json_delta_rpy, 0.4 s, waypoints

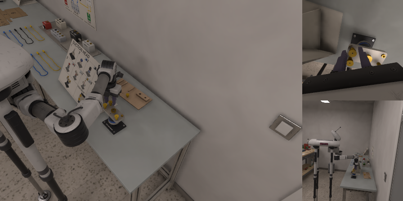R 534 -233 138, 0 0 -100, 17 -98 0, 32. Base. Camera -53 -735 935, 64 29 -71, 50 -86 10

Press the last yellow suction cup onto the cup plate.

{"arm": {"position": {"x": 7.5, "y": -1.9, "z": 47.9}}, "base": {"forward": -0.1, "left": -0.1, "turn_left": 0.0}}
